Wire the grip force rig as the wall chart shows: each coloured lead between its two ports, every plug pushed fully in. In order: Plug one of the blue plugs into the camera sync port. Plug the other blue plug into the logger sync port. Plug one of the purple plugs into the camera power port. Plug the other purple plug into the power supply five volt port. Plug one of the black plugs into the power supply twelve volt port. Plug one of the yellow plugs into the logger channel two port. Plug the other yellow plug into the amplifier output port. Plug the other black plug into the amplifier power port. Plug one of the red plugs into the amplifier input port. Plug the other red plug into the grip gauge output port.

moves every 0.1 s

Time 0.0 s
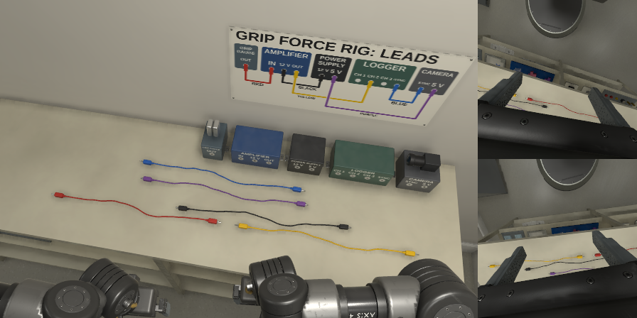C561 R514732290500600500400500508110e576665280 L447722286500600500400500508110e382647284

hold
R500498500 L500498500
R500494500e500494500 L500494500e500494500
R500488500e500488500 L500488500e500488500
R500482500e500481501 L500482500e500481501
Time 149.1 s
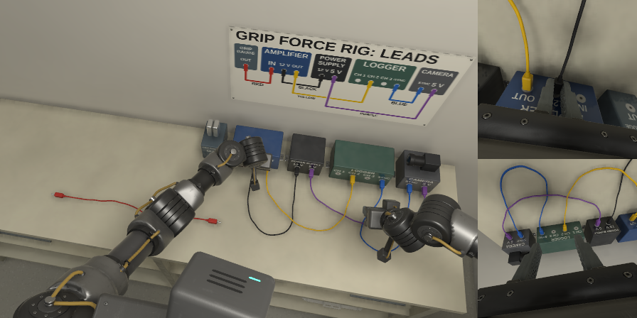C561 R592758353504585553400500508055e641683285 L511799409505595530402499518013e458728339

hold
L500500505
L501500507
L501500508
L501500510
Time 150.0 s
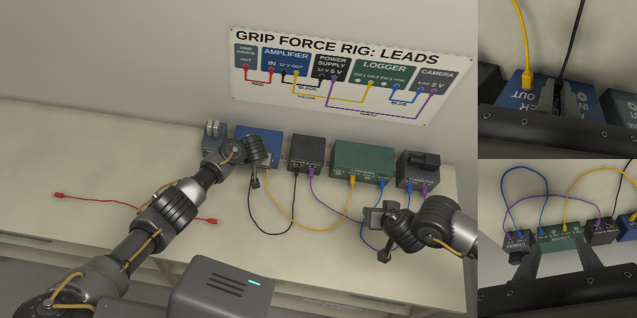C561 R592758353504585553400500508055e641683285 L511799410505595530402499518013e460725341

hold
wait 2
L501500507
L500500505
L500500503
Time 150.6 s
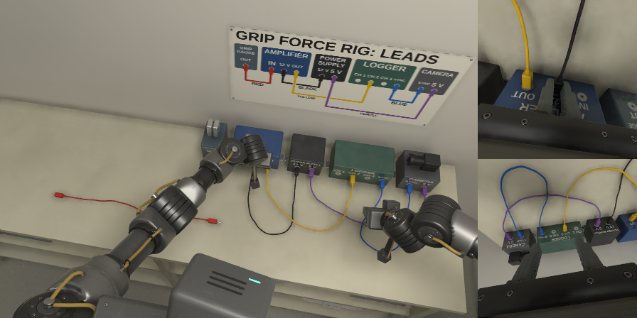C561 R592758353504585553400500508055e641683285 L511799410505595529402500518013e459726340

L499500501
L499500499
L499500497
L499500496
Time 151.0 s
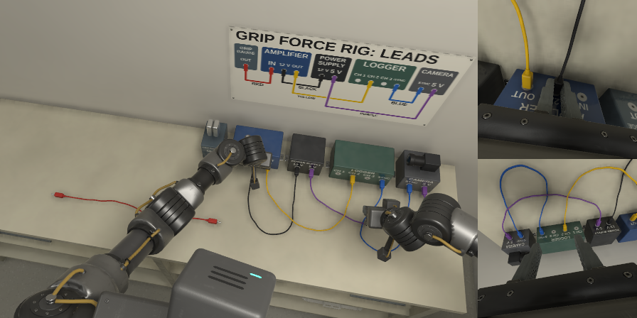C561 R592758354504585553400500508055e641683285 L511799410506595531402500518013e457728340

hold
hold
L499500496499500501514
hold
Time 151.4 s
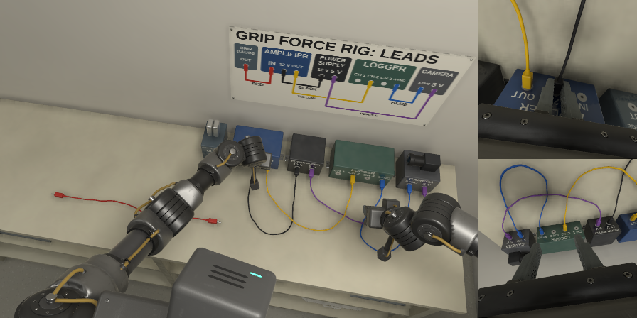C561 R592758354504585553400500508055e641683285 L511799410506595531402500518013e457729339

hold
hold
L499499500
L500495500
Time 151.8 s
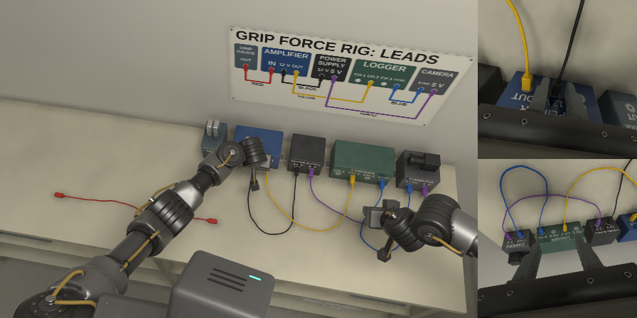C561 R592758353504585553400500508055e641683285 L511799409505595530402500518027e457729339

L499490500
L500486499
L499486499
L500491499
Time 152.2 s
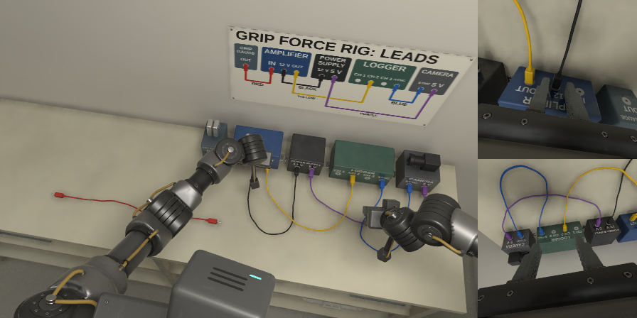C561 R592758353504585553400500508055e641683285 L511794409505595531402500518027e456730339

L500496499
hold
hold
hold
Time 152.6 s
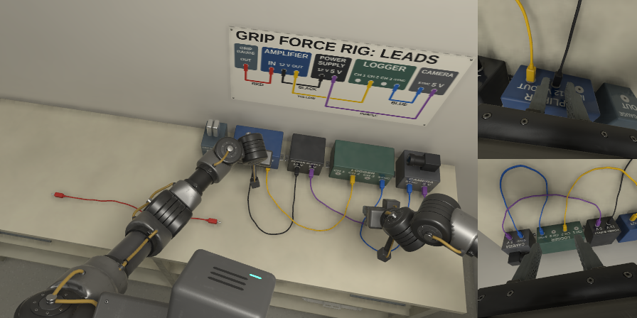C561 R592758353504585553400500508055e641683285 L511793409505595530402500518027e456730339

L497499496501503499500
L493499492501507499500e485511497
L488499487502512499500
L485498486502514500500
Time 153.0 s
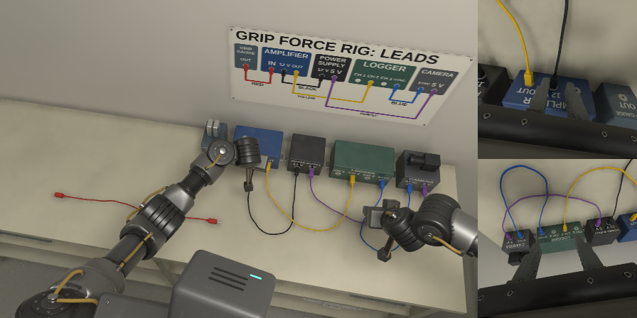C561 R592758353504585553400500508055e641683285 L508793405509594532404500528027e451734338

L484499483502516500500
L484500483501516500500
L484501483500516500500
L485501484500516500500
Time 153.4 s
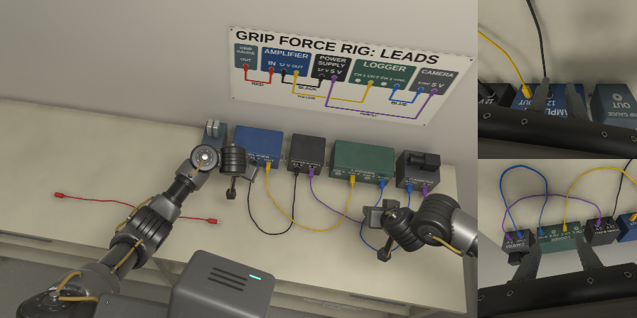C561 R592758353504585553400500508055e641683285 L503793399516594530412499547027e443741333

L485501484500516500500
L485502484500516500500
L485502484499516500500
L485502484499516500500
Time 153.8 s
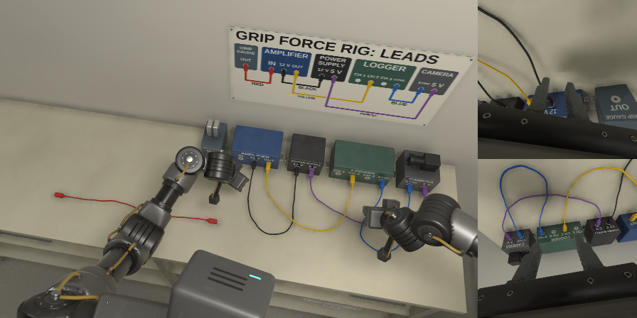C561 R592758353504585553400500508055e641683285 L497793393522594526424500565027e438744330

L486501485499516500500
L486502485500516500500
L486502485500516500500e484500501
L487502485500516500500e474494508
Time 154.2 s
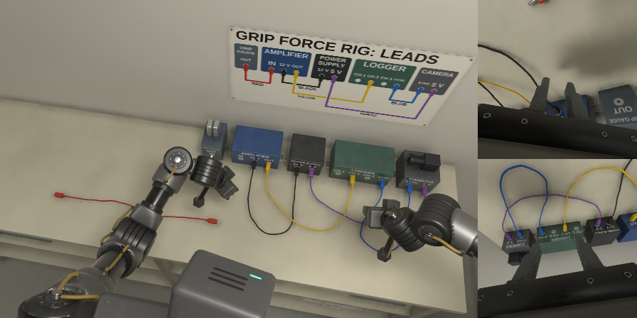C561 R592758353504585553400500508055e641683285 L492794387527594522439499580027e433746328

L488501485499516500500e469489514
L488503484499516500500e468488513
L488504483499516500500e471491510
L489503484499517500500e475492507
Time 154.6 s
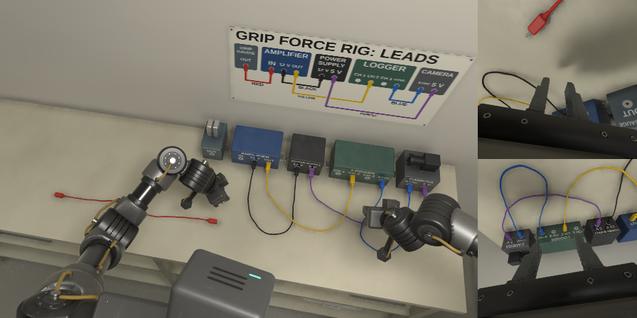C561 R592758353504585553400500508055e641683285 L487795381531594515457499590027e421743332

L490503484499516500500e479493506
L491503484499516500500e481492505
L491504484500516501500e482492505
L491504484500516501500e483491506
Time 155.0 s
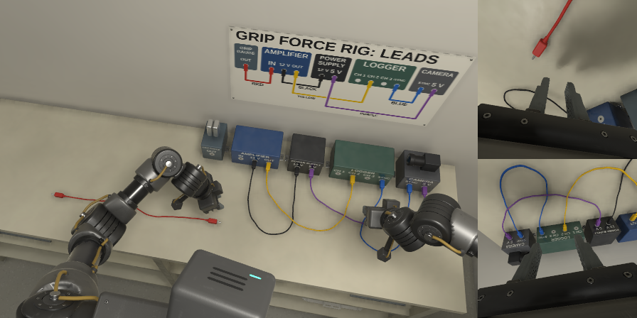C561 R592758353504585553400500508055e641683285 L484796375532594508478499597027e414740334

L491505484500516501500e483491506
L491505484499516501500e484490507
L492505485499516501500e486489507
L492505484499516501500e488488507
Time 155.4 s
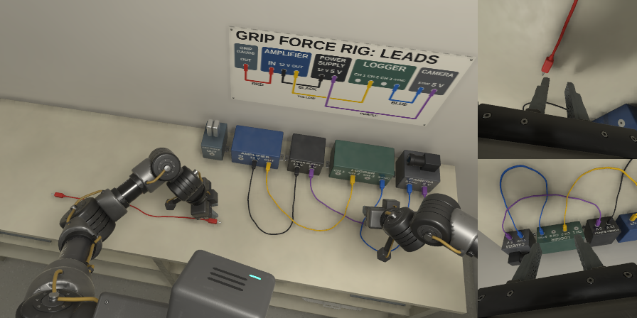C561 R592758353504585553400500508055e641683285 L481798368532595501499500600027e408736337

L494505486500514501500e489489507
L495504488500512501500e491489507
L496504490500510500500
L498502493500507500500e496492505
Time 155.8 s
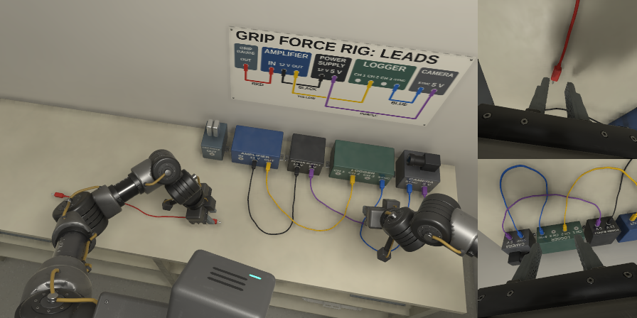C561 R592758353504585553400500508055e641683285 L479800364531595496514499599027e404732339

hold
hold
L499500500
hold
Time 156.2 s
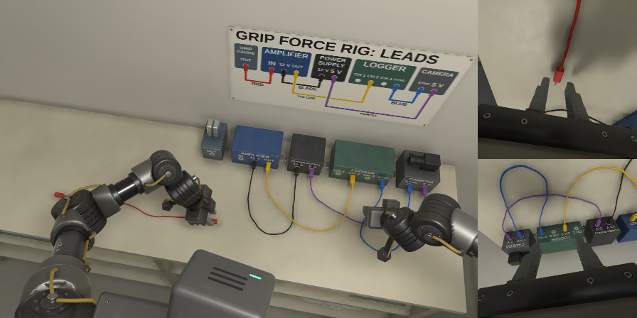C561 R592758353504585553400500508055e641683285 L479800363531595496516500599027e404731340

hold
hold
L500503500500501500500
L500506500e500497503
L500510500
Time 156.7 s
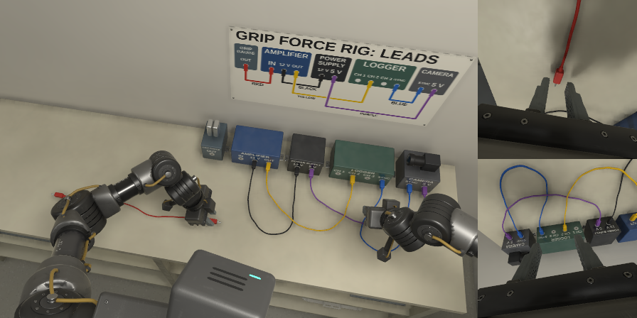C561 R592758353504585553400500508055e641683285 L479801363531595495517500599027e403731340

L500511501500501500500e500497503
L500511499500502500500
L500509500
L500507500500501500500
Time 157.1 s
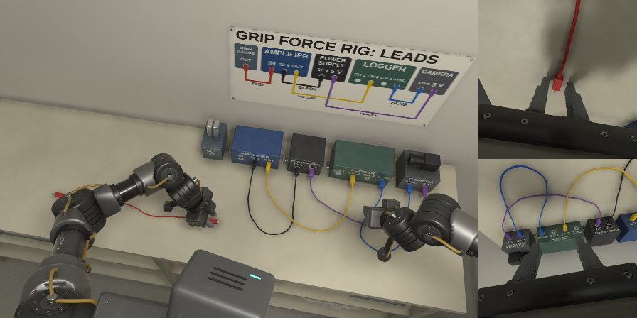C561 R592758353504585553400500508055e641683285 L479805363530595495518500598027e404731340

L500506500
hold
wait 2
L500500500500500500493
hold
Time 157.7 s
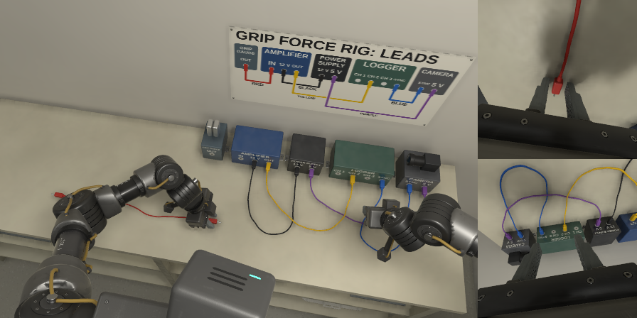C561 R592758353504585553400500508055e641683285 L479807364530595494519500598027e404731340

hold
hold
L500499500500500500493
hold
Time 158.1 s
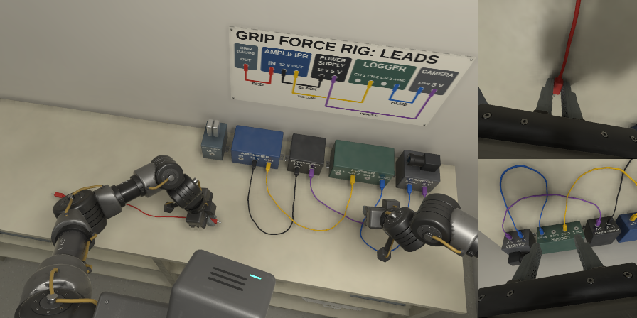C561 R592758353504585553400500508055e641683285 L479807364530595494519500598014e404731340

L500500500500500500495
hold
L500500500500500500495
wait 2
L501490501500497500500
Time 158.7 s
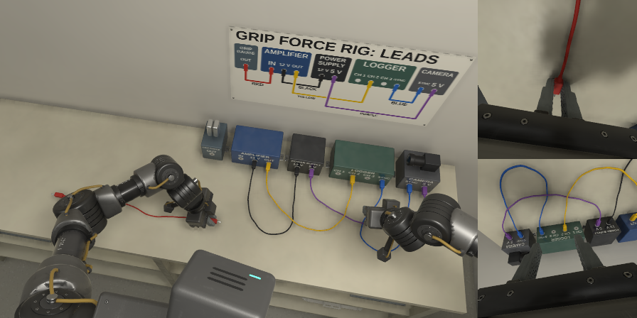C561 R592758353504585553400500508055e641683285 L479807364530595494519500598013e404731340

L502481502500493500500e496490506
L504477506500489500500e496486510
L505481508500486500500
L507485511500485500500
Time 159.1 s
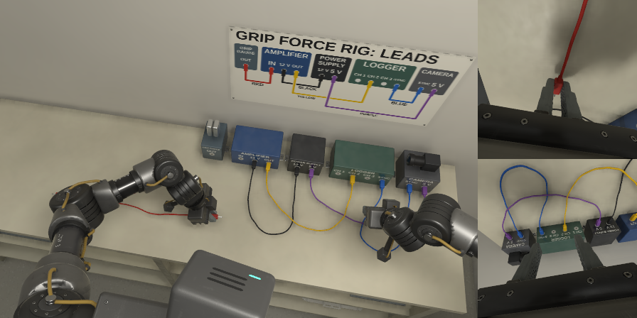C561 R592758353504585553400500508055e641683285 L480800365531595498506500600013e403728343

L508487514500484500500
L508490516500484500500e506491508
L507492518500484500500e506488510
L507492519500484500500
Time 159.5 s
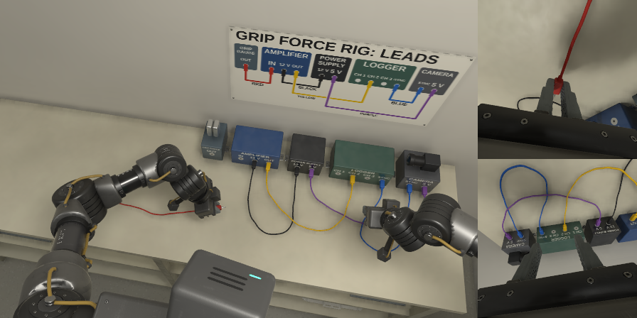C561 R592758353504585553400500508055e641683285 L483796371530595505485500599013e405725345

L507493520500483500500
L507495520500483500500
L507496519500483500500
L508498518500484500500
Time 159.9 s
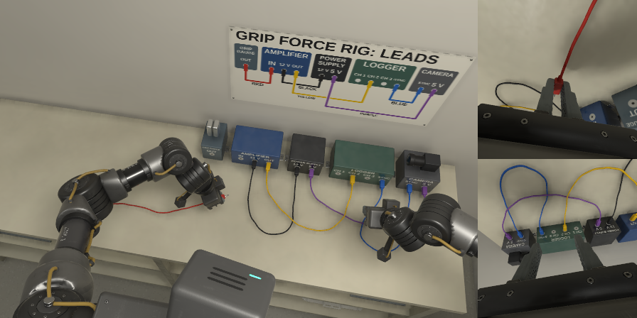C561 R592758353504585553400500508055e641683285 L485794378529595510466500594013e409723347

L508499517501484500500
L507500517501484500500
L506500516500483500500
L506500515500483500500
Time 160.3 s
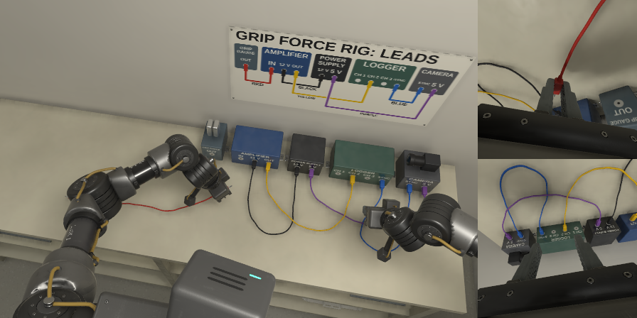C561 R592758353504585553400500508055e641683285 L488794385526595517445500583013e415724348

L506500514500484500500
L507500513501484500500
L506501513501484500500
L507501513500484500500
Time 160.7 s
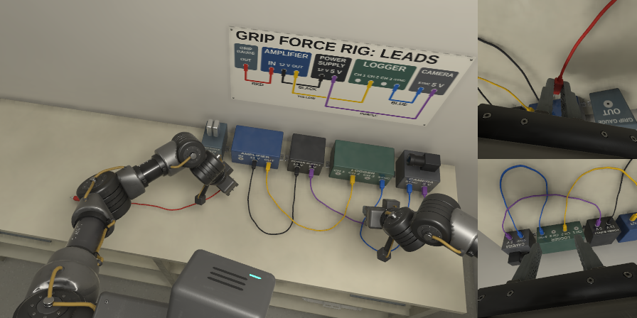C561 R592758353504585553400500508055e641683285 L491794391521595523428500569013e420724349

L506502514500484500500
L507502514500483500500
L507502515501483500500
L507502515501484500500
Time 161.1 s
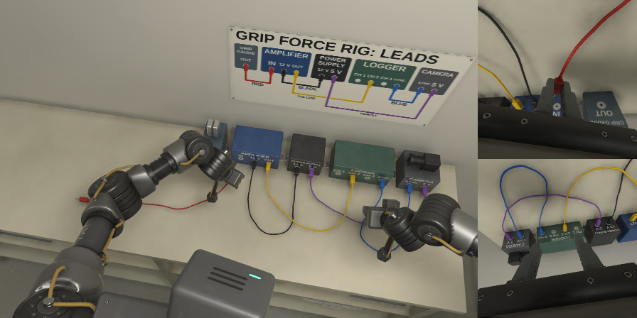C561 R592758353504585553400500508055e641683285 L493795396516595526415500552013e427724349

L507503515500484500500
L508504515500484500500
L509504516500484500500
L509506515500485500500
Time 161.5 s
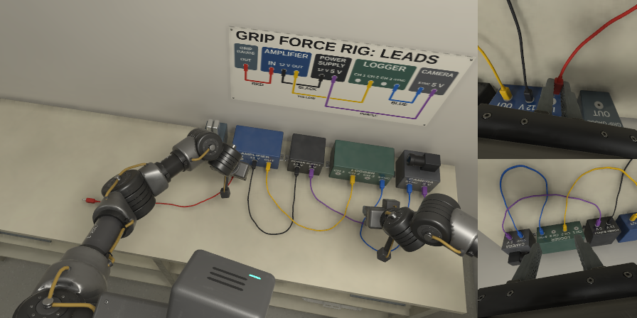C561 R592758353504585553400500508055e641683285 L496796402510595529406500533013e435723349

L508506514500487500500
L507506511501490500500
L505504509501493500500
hold
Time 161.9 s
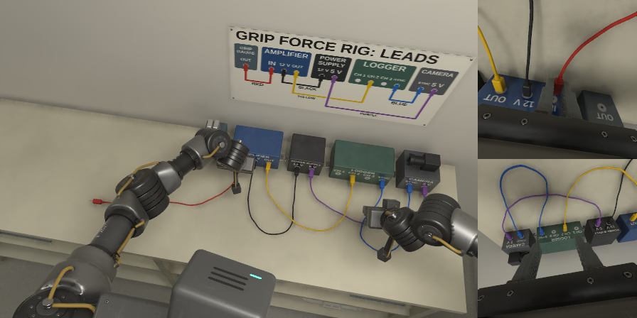C561 R592758353504585553400500508055e641683285 L499799407506595530402500519013e443721349

hold
hold
L500500502
L501500504
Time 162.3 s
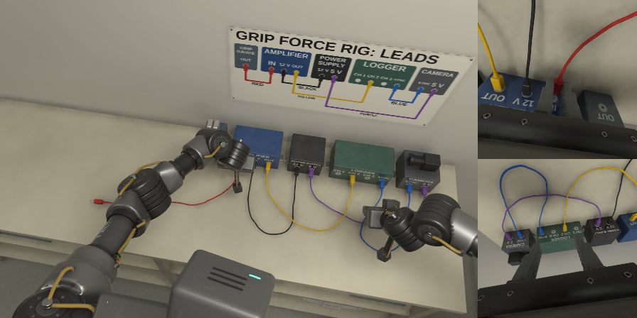C561 R592758353504585553400500508055e641683285 L499799407506595531402500518013e444721349

L501500505
L502500504
L501500504
L501499505
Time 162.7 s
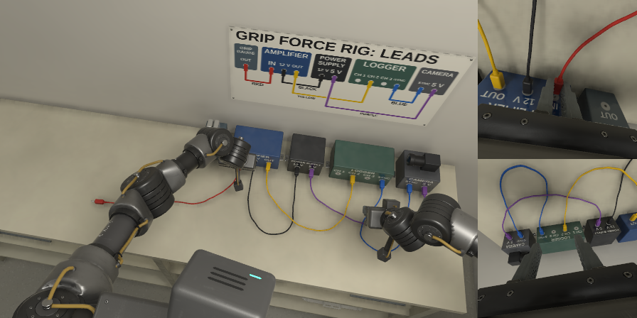C561 R592758353504585553400500508055e641683285 L499799409505595530402500518013e446720349

L500499505
L501500506
hold
hold
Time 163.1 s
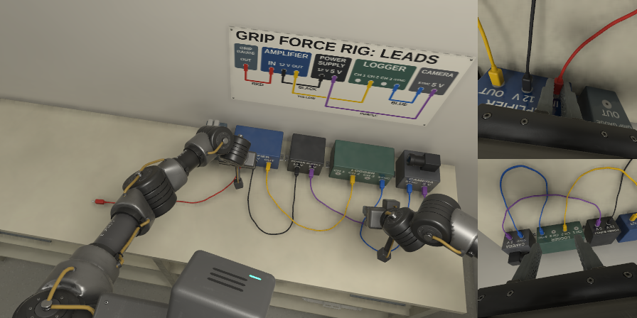C561 R592758353504585553400500508055e641683285 L499799410505595530402500518013e448718350

hold
L501500503
L501500505
L501500507
L502500508
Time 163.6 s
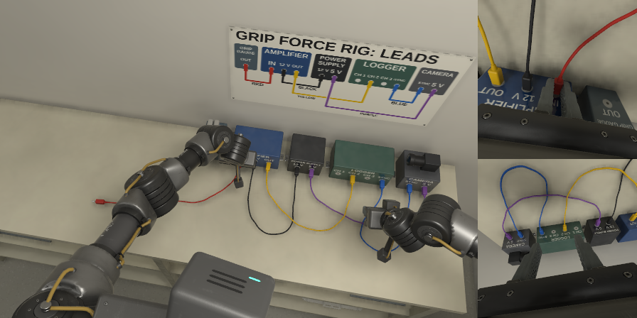C561 R592758353504585553400500508055e641683285 L499799411505595530402500518013e449718350

L502500509
L502500510
L502500510
L502500510
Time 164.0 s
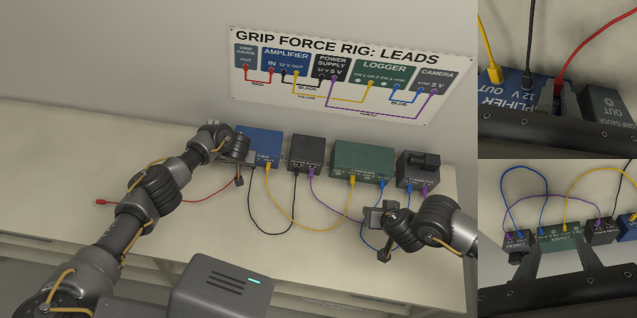C561 R592758353504585553400500508055e641683285 L500799412505595529402500518013e451716350

hold
hold
hold
L501500508
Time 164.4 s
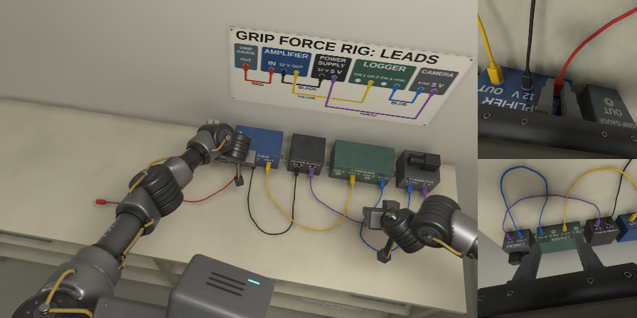C561 R592758353504585553400500508055e641683285 L500799412505596529402499518013e452716350

L501500506
L501501503
L500500501
L500500499
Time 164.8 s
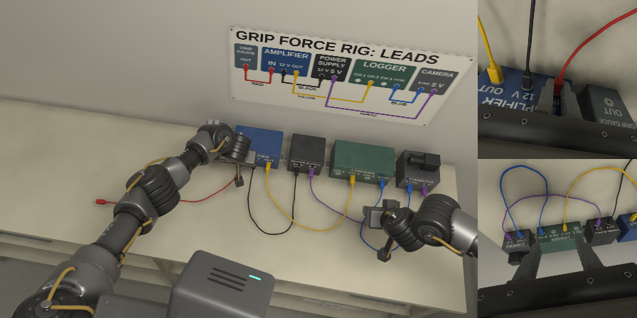C561 R592758353504585553400500508055e641683285 L500799412505595530402500518013e450717350

L500500497
hold
hold
hold
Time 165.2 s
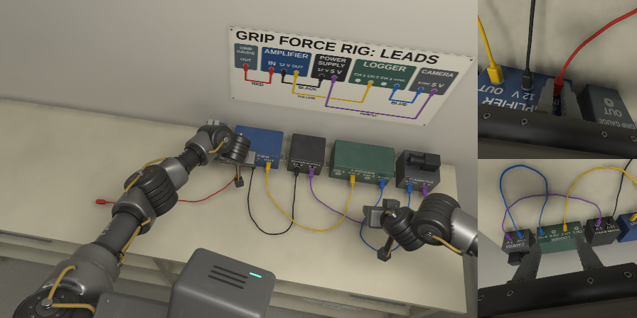C561 R592758354504585553400500508055e641683285 L500799412506595531402500518013e448718350

L500500497499500500514
hold
hold
hold
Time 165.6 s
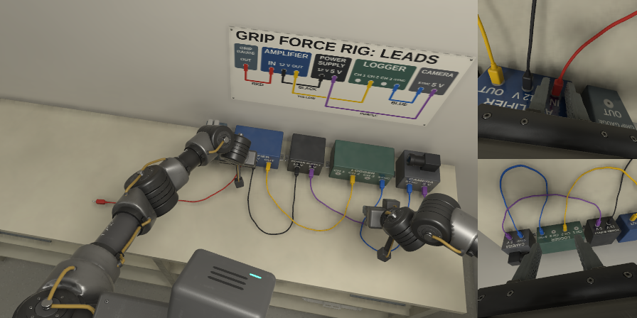C561 R592758353504585553400500508055e641683285 L500799411506595530402500518027e448718350

hold
hold
L500498500
L500492500
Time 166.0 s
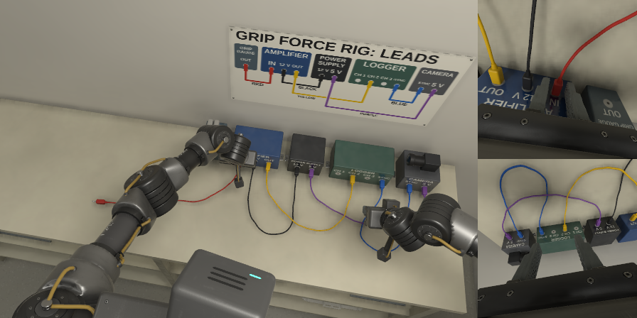C561 R592758353504585553400500508055e641683285 L500799411506595530402500518027e448718350

L499487499
L499485499
L499488499
hold
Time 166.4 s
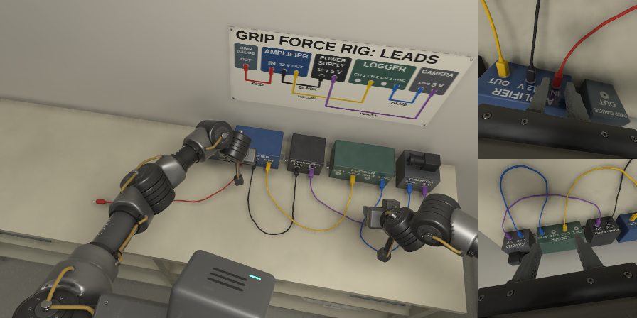C561 R592758353504585553400500508055e641683285 L499794411506595530402500518027e447717351

hold
hold
hold
L493499498501496500500
L487499496501493500500
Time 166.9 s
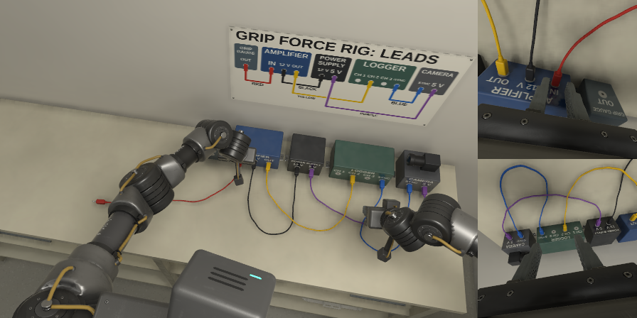C561 R592758353504585553400500508055e641683285 L498793411505595531401500515027e446717351

L488499496500494500500e488512495
Le496516491
Le500520487
Le501522485
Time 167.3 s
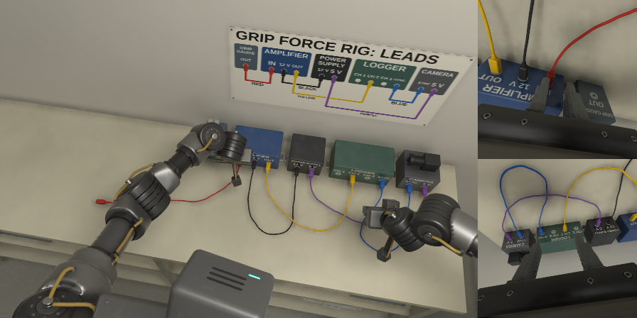C561 R592758353504585553400500508055e641683285 L496793410504595531401500512027e443723348

Le501522484
Le502522483
Le503521483
Le503520482
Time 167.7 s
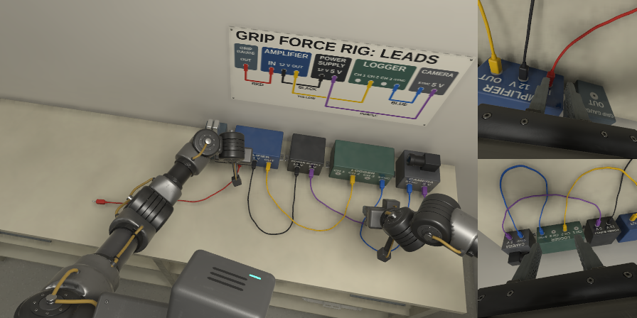C561 R592758353504585553400500508055e641683285 L496793410504595530401500512027e444731342

Le504518482
L500500500e505517483
Le505515484
L496501499501498500500e503515484
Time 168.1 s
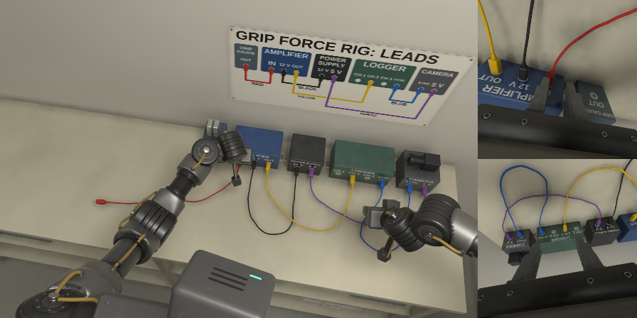C561 R592758353504585553400500508055e641683285 L496793410504595530401500512027e446737336

L485500496501493500500
L474500493500487500500
L467499492500484500500
L466499492500483500500
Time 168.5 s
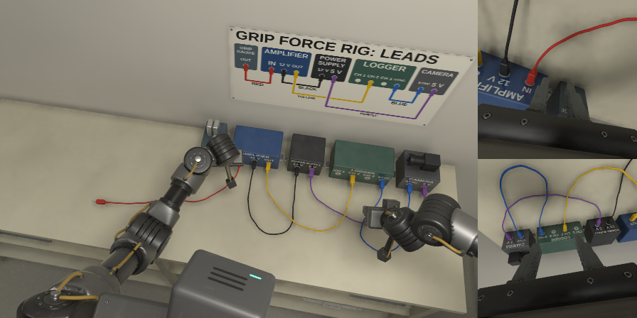C561 R592758353504585553400500508055e641683285 L486793407499595531400500495027e443743330

L465499493500483501500
L464499495500483501500
L464500495500483500500
L463500496500483500500
